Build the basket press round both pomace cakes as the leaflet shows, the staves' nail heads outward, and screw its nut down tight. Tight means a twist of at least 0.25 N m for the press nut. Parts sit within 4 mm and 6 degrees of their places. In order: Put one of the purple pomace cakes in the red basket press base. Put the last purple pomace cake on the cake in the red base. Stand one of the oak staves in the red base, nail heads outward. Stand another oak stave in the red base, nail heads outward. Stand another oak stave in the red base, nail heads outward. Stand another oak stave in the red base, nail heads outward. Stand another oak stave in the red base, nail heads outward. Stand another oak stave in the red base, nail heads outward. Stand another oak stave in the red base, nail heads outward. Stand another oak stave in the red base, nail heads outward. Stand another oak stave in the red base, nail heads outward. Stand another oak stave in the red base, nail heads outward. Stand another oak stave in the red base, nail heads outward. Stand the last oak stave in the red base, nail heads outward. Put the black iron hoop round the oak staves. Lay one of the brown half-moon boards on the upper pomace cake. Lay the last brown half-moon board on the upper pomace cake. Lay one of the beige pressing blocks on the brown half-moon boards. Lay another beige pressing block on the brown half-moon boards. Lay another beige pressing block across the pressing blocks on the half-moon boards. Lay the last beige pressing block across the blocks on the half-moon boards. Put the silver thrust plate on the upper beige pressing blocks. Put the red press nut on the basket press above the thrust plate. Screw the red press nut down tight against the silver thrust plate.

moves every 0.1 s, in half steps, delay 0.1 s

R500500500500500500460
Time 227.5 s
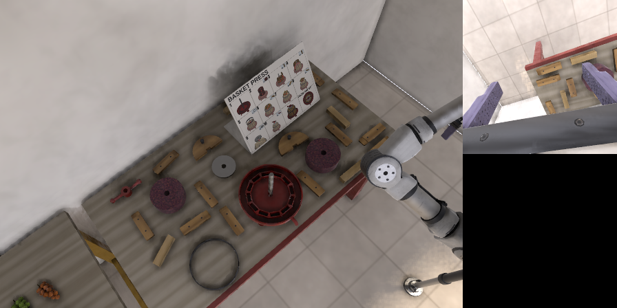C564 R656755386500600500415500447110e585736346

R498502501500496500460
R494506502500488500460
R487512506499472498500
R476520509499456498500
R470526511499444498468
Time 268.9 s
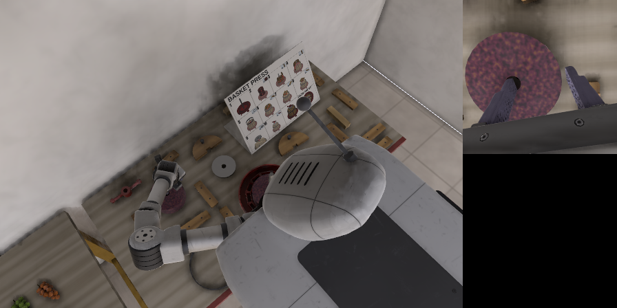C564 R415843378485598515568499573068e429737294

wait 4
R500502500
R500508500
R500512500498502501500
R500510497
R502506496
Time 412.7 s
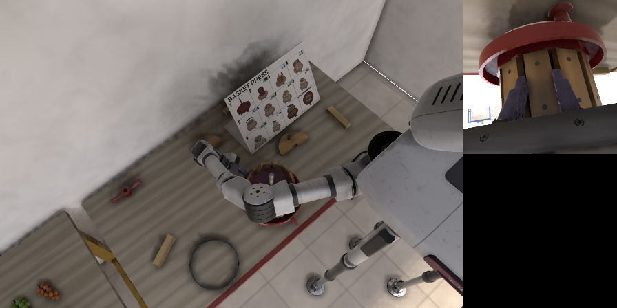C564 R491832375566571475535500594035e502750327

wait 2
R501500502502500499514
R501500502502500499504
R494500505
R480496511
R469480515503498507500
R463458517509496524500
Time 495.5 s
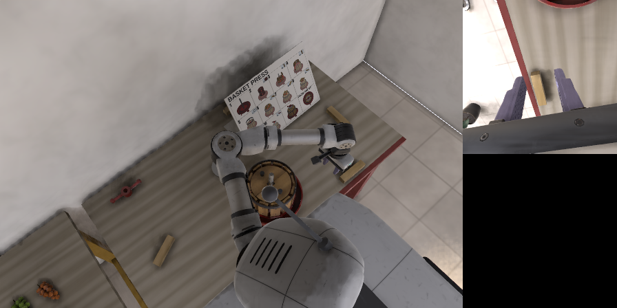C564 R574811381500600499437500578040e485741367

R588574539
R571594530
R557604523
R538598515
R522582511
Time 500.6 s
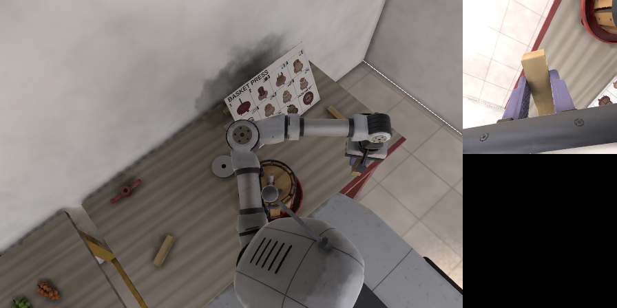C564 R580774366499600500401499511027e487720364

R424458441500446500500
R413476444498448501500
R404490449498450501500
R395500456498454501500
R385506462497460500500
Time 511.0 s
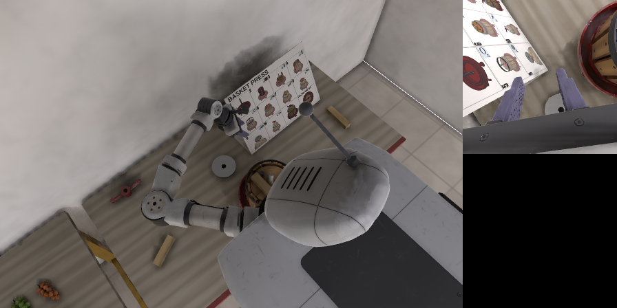C564 R488804419545588514530499405044e429755326

R402530525502488496500
R399536538502486496500
R409544553503486495500
R421550564503484495500
R438556579503484495500
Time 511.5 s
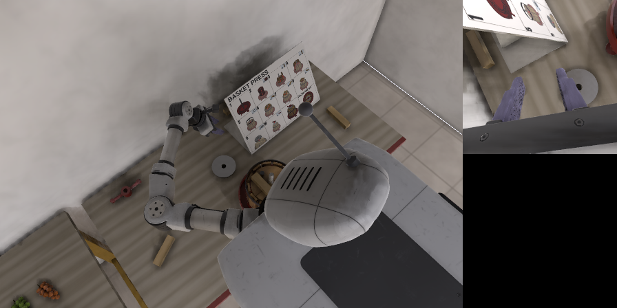C564 R460815430548585522543499410044e430763327

R455556593503484495500
R475556603505484496500
R496556606505482496500
R520554605505482496500
R541550601505484496500
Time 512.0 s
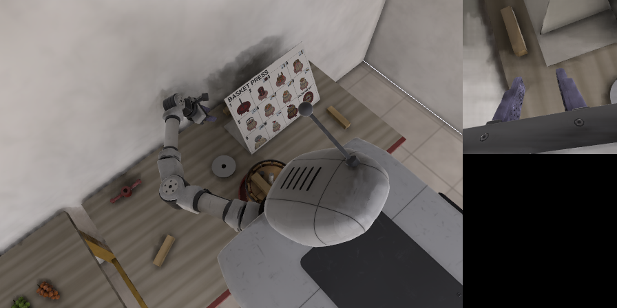C564 R455830457549581532556499417044e439771349

R560542593506486498500
R571538581506486498500
R567536564504488499500
R555536548503492497500
R534528529
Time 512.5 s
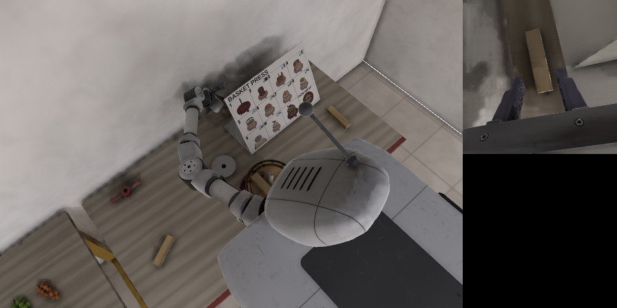C564 R471841476547579539564499424044e452777364

R516522513502496499500
R505510506501498502500
hold
hold
hold
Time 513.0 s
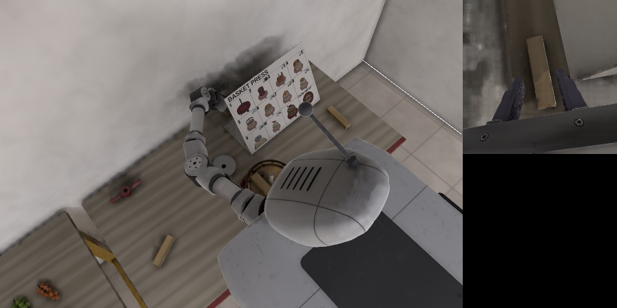C564 R473844478547579540565500424044e454778366

R500506500
R501514502
R503526503
R503534503
R503536503
R501530502
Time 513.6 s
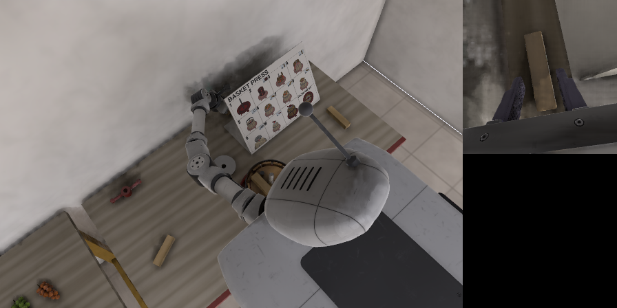C564 R474850478547579540565500424044e457781368

R500522500
R500514500
R500506500
hold
hold
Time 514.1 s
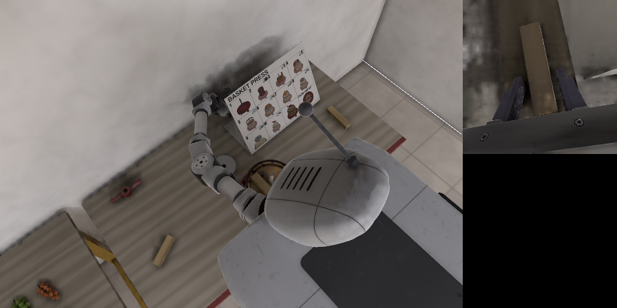C564 R474854478547579540565500424044e459783368

R500500500500500500460
R500500500499500498460
R500500500499500498460
hold
hold
R500500500500500500467
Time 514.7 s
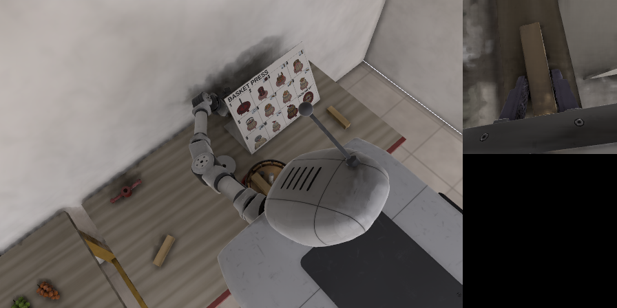C564 R474854478547579540565499424027e459783369

hold
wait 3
R499498498
R499486498
R496466498501498502500
R489438493503496500500
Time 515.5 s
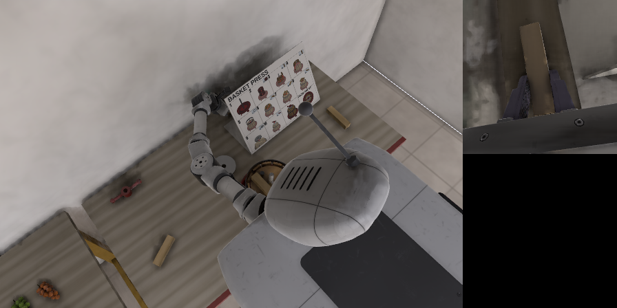C564 R473851478546579540566500425027e457781367

R481414487502492499500
R473396483499488498500
R466390481499486498500
R462388479499486498500
R460390476500482500500
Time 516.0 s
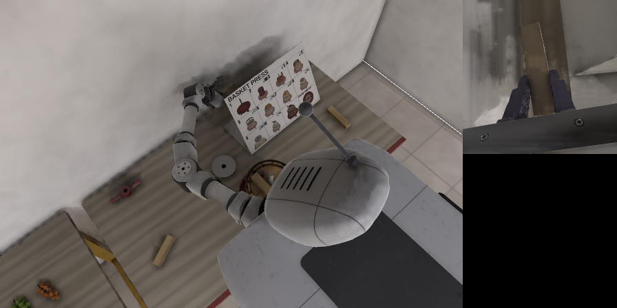C564 R466824473542579546574500433027e443768357

R459392469500478500500
R459396459500474500500
R460408447499466498500
R464422436499460498500
R482438430500454500500
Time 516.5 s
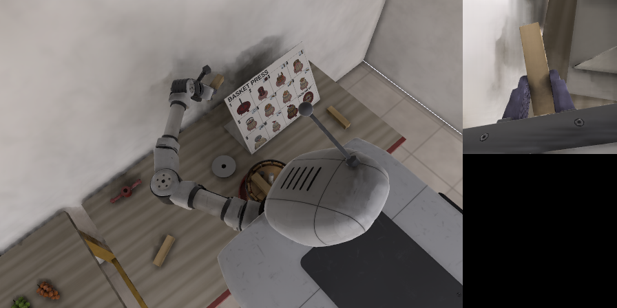C564 R455798461527579555590500457027e431751338

R505446429500450500500
R528442436500450497500e490426444
R548436448499452498500e500424469
R565436463499456498500
R575440475499460498500
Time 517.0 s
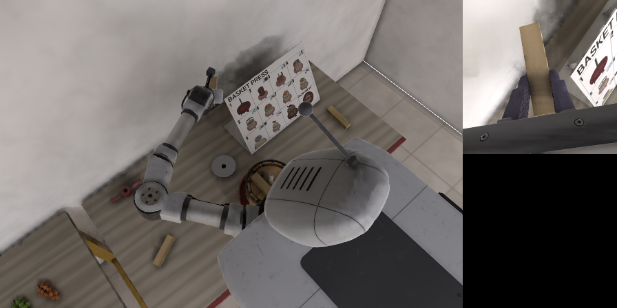C564 R464781444500579562600500500027e429731326

R570450487499466498500
R557462495500474500500
R540476499500482500500
R526486500500490500500
R513492500
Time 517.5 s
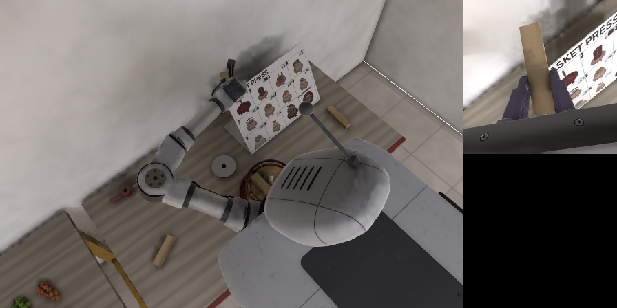C564 R477772442487579560598500522027e434720334

hold
hold
hold
B497500500
B488500500
B476501500
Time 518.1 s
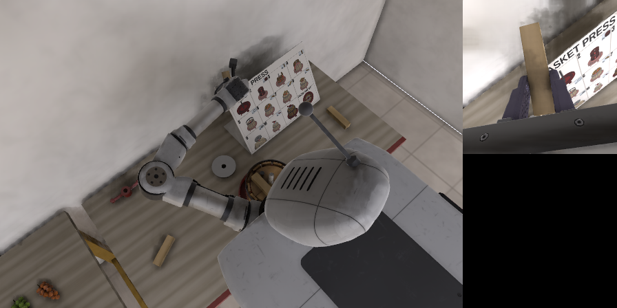C564 R479772441487579560597499522027e435720333

B464501500
B454501500
B445501500
B440501500
B437500500
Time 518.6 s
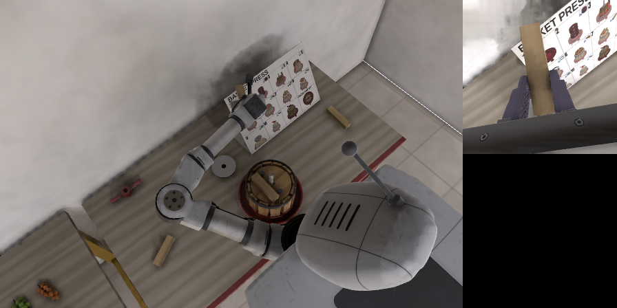C564 R495772421487579560598499522027e451720313

B436500500
B438501500
B443501500
B451501500
B460501500
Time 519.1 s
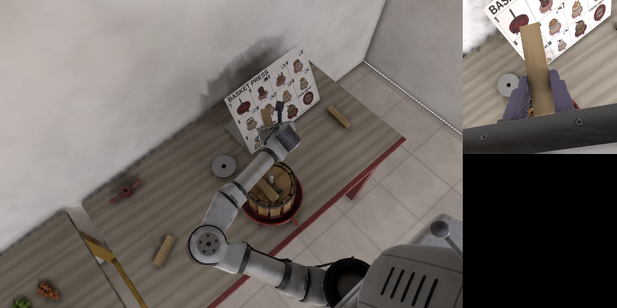C564 R516771395487579560597500522027e472720287

B470500500
B482500500
hold
hold
R497512497500494500500 B500500500
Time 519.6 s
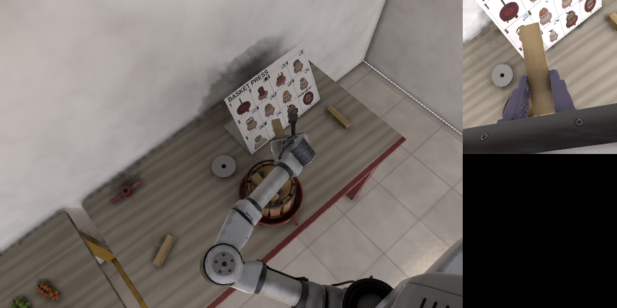C564 R521772389487579560597500522027e477720281

R503522487500486500500
R512544470500474500500
R514572457500466500500
R514588450498462501500
R512590444498460501500
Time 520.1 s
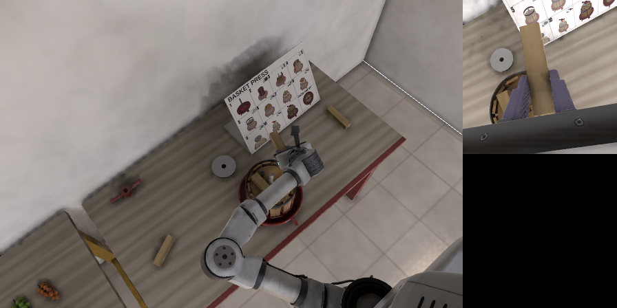C564 R523787380472579555589500546027e478723285

R501582448500464500500
R490570456500472500500
R486548470498484501500
R488528482
R491514489500498500500
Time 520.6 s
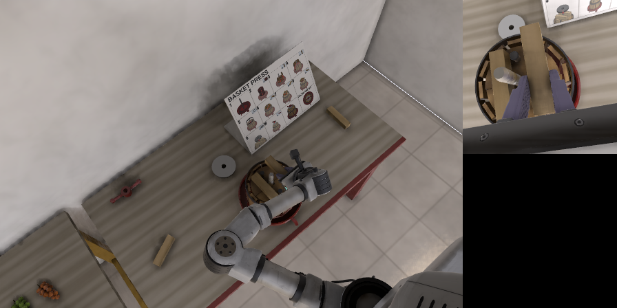C564 R522803370461579547577501563027e477731289

R493508495
hold
hold
hold
R502504499
R502508496
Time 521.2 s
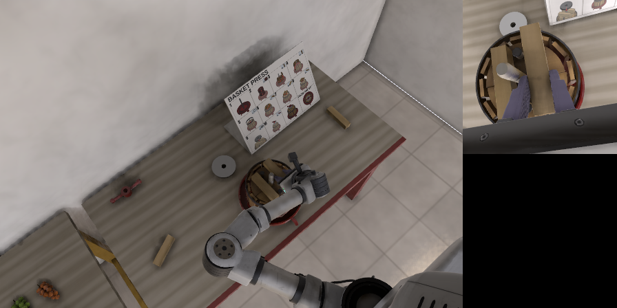C564 R521804369461579547577500564027e477732288

R501516494
R501520494
R500518497
R502512499
R500510500
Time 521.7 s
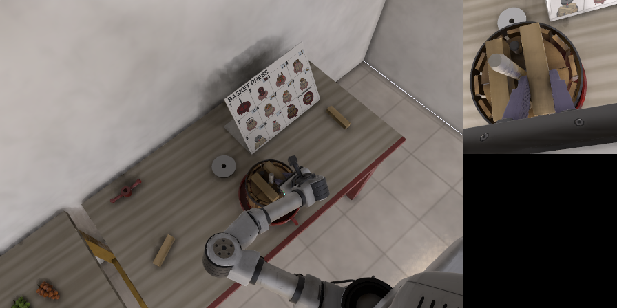C564 R521808368461579547577500564027e477734288

R500508500e498498501
hold
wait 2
R500500500
hold
R500504500
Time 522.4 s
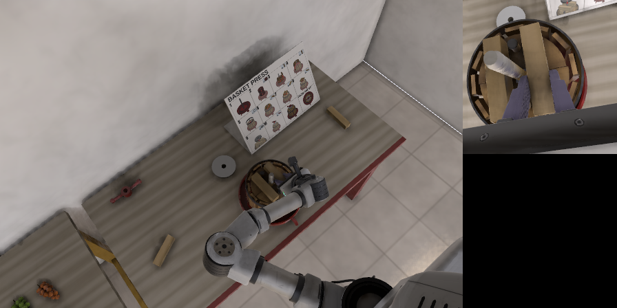C564 R521810368461579547577500564027e477734289

R499510498502502499500
R500510497
R500508497
hold
R500502500
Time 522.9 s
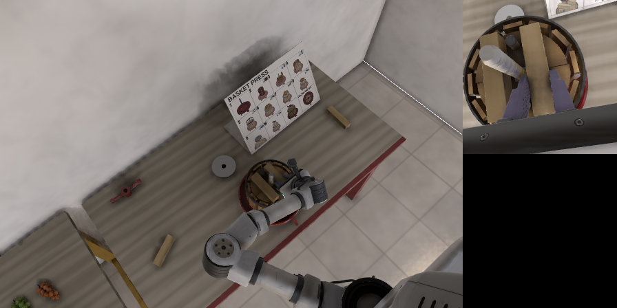C564 R521811368461578549578499563027e476736288

hold
hold
R500504500500500500517
hold
hold
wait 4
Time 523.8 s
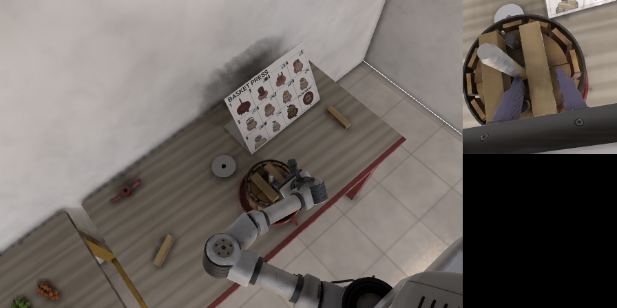C564 R521812368461578548578499563044e476736288

hold
R498490501
R498476501
R494454492497502500500
R487430477495508497500
R470422457492518493500
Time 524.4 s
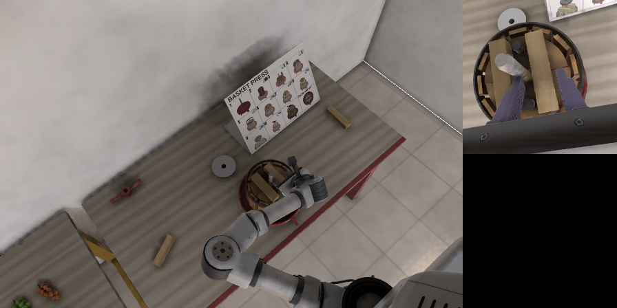C564 R520802366463580548579500561044e475730282

R450434435488526492500
R431454422484530490500
R422468419482532491500
R411478422484532493500
R402484427484528493500
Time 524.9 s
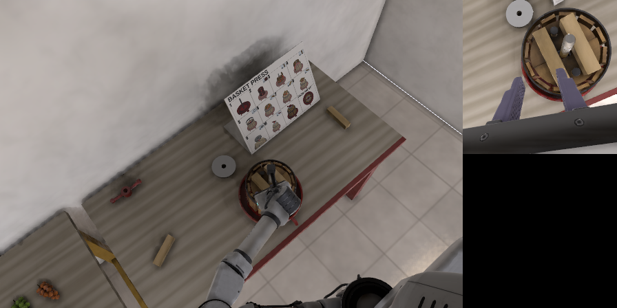C564 R501790346482588544593500537044e475720241

R397490429485526494500
R395496431485528497500
R392498433485528497500
R391498439485526497500
R389502443483526498500
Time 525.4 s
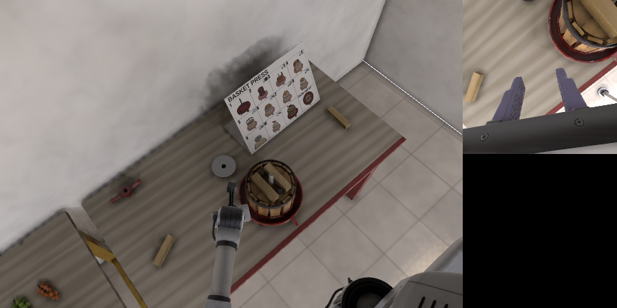C564 R472788328496594534599499514044e481724219

R388508444484526500500
R383512448486526501500
R381518455484526503500
R385532462484526503500
R391548467484526503500
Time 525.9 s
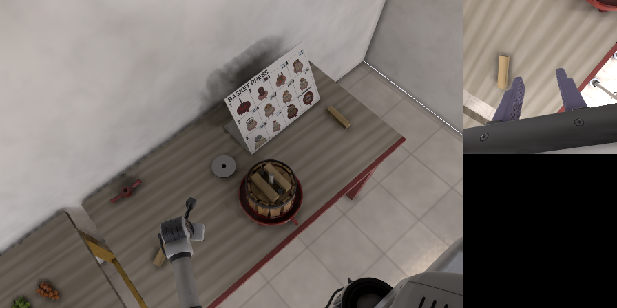C564 R440792315503598520599499489044e478730222

R399566474483524504500
R410582481484522505500
R419596486487522506500
R428604491489522506500
R439610495489518506500
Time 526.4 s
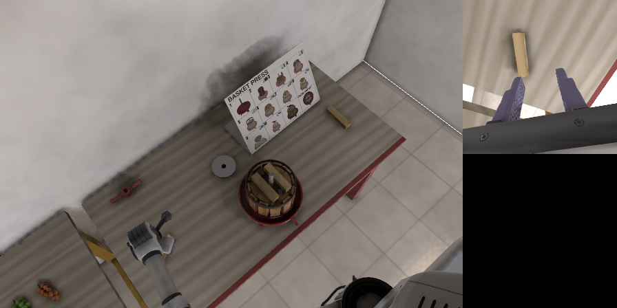C564 R416815309504600507595499468044e472742237

R449614497489516506500
R459608500492514506500
R470592501494512505500
R480566504497508505500
R488544504498504504500
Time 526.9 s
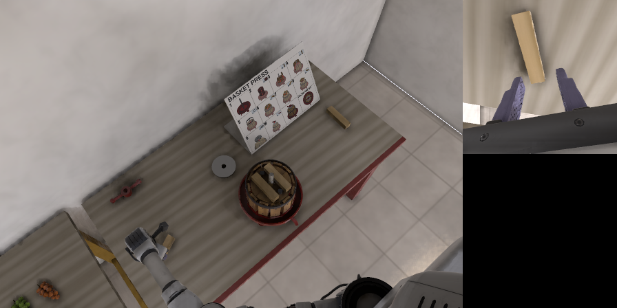C564 R406840309501600501591499458044e471757250

R495524504
hold
hold
hold
hold
R498504501
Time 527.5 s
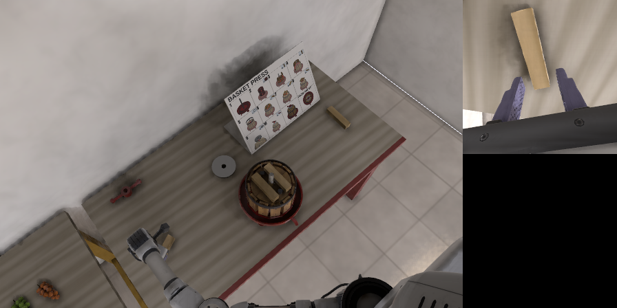C564 R406843309500600500590500457044e471758252

R497510503
R495520504
R496526501498500501500
R497532500
R498532501
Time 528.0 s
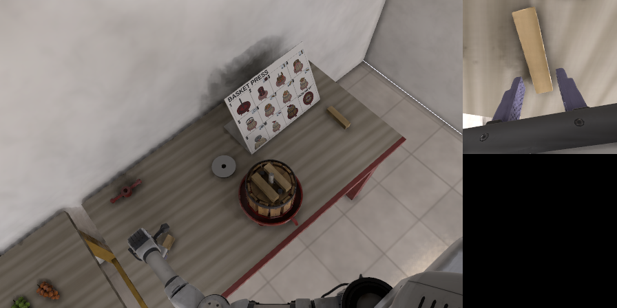C564 R405848310500600500590500457044e471762255

R498530501
R498524501
R497516500
R500508503
R500504503
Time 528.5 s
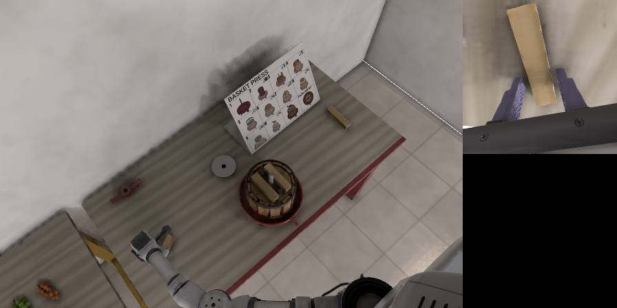C564 R404854310500600500590500457044e472765258

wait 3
R500500500500500500460
R500500500500500500460
R500500500500500500460
hold
hold
